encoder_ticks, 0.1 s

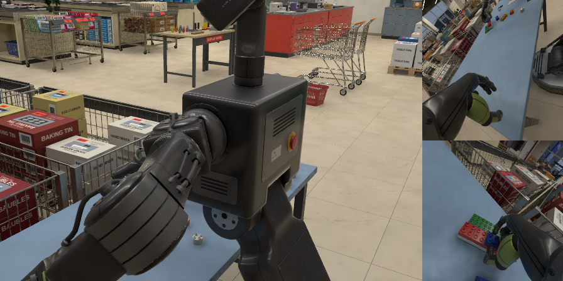R joints 28 24 -29 82 46 -61 -6, 543 -146 47, -7 14 -99, 88 47 1, 16, tips 18 25 107, 19 67 108, 6 45 62, -10 43 56, -22 42 51. L joints 73 120 -118 100 144 -45 -106, 151 522 102, 0 0 -100, -71 71 0, 47, tips 15 -16 124, 24 -77 126, 6 -78 125, -10 -40 66, -21 -39 59. Torso joints 468. Base. Camera -378 813 748, 48 -80 -35, -85 -52 2
2372,2321,1721,2976,2570,1358,1984,16,18,25,107,19,67,108,6,45,62,-10,43,56,-22,42,51,2879,3415,707,3186,3690,1538,842,47,15,-16,124,24,-77,126,6,-78,125,-10,-40,66,-21,-39,59,468,0,0,2048

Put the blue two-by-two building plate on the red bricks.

2372,2319,1720,2969,2571,1363,1980,1,18,38,101,20,53,102,6,45,62,-10,42,56,-22,41,51,2879,3414,707,3185,3691,1538,842,46,15,-16,124,24,-77,126,6,-78,125,-10,-40,66,-21,-39,59,468,0,0,2048
